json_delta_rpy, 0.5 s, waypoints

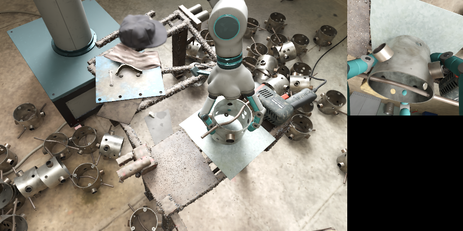R 814 151 523, 40 -5 -92, 21 98 3, 104, tips 0 -65 178, 56 32 179, -50 28 178. Camera 966 -209 1121, -38 34 -86, 62 78 4

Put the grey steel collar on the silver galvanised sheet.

{"arm": {"position": {"x": 1.1, "y": 1.6, "z": -11.2}, "rotation": {"roll": -0.2, "pitch": 1.2, "yaw": 0.0}, "grip": 0.48, "thumb": {"thumb_x": 0.0, "thumb_y": 23.1, "thumb_z": -3.9}, "index": {"index_x": -31.5, "index_y": -15.5, "index_z": -8.0}, "middle": {"middle_x": 28.3, "middle_y": -17.6, "middle_z": -9.0}}}
